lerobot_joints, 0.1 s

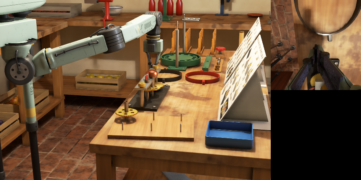R joints -41 105 -94 58 -75 95 -11, 444 612 66, 0 -1 -100, 94 34 0, 5. Torso joints 588. Base. Camera 1512 -1152 603, -53 80 -29, 84 55 -1
{"j1.pos": -40.7, "j2.pos": 104.8, "j3.pos": -94.0, "j4.pos": 58.3, "j5.pos": -75.2, "j6.pos": 94.7, "j7.pos": -11.1, "grip.pos": 4, "t1.pos": 588.2, "forward.pos": 0.0, "left.pos": 0.0, "turn_left.pos": 0.0}

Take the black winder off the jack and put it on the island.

{"j1.pos": -39.8, "j2.pos": 102.8, "j3.pos": -95.0, "j4.pos": 60.6, "j5.pos": -76.4, "j6.pos": 92.1, "j7.pos": -10.0, "grip.pos": 0, "t1.pos": 588.3, "forward.pos": -0.1, "left.pos": -0.1, "turn_left.pos": 0.0}
